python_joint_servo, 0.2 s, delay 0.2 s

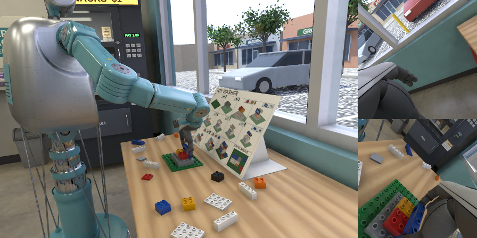R joints -10 60 2 81 103 -65 -91, 330 -467 52, 2 0 -100, 41 91 1, 39, tips 15 10 124, 15 82 125, 7 45 63. L joints 18 -6 -27 137 -18 -115 15, 395 105 243, 0 0 -100, -100 0 0, 96, tips 15 12 123, 21 -106 124, 4 -106 125. Torso joints 319. Base. Camera -249 -1079 385, 65 72 -24, 73 -68 -7
right.servo_j([-0.175, 1.052, 0.041, 1.414, 1.804, -1.141, -1.588])
right.gripper.move(0.039)
right.move_thumb(0.015, 0.010, 0.124)
right.move_index(0.015, 0.082, 0.125)
right.move_middle(0.007, 0.045, 0.063)
left.servo_j([0.316, -0.110, -0.474, 2.389, -0.320, -2.007, 0.257])
left.gripper.move(0.096)
left.move_thumb(0.015, 0.012, 0.123)
left.move_index(0.021, -0.106, 0.124)
left.move_middle(0.004, -0.106, 0.125)
torso.move(0.319)
base.move(0.000, 0.000, 0.000)

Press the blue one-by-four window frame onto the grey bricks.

right.servo_j([-0.177, 1.049, 0.040, 1.412, 1.803, -1.140, -1.590])
right.gripper.move(0.037)
right.move_thumb(0.015, 0.009, 0.124)
right.move_middle(0.007, 0.044, 0.064)
left.servo_j([0.319, -0.111, -0.475, 2.390, -0.321, -2.011, 0.256])
